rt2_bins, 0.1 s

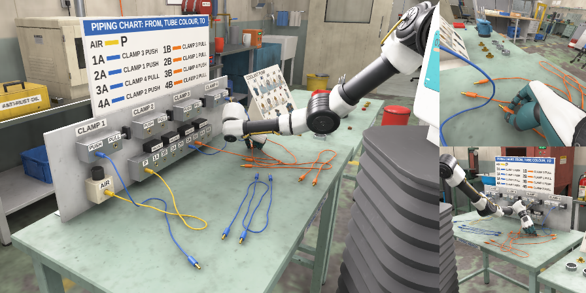R 356 -614 14, 8 -46 -88, -98 -17 0, 1, tips 17 34 124, 17 56 125, 7 44 69, -10 40 61, -20 39 55. Base. Camera 486 638 528, 0 -92 -38, -100 0 1

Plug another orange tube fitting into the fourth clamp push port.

0 128 128 129 128 128 128 255 128 128 128 128 128 128 128 128 127 128 129 127 128 128 127 128 128 128
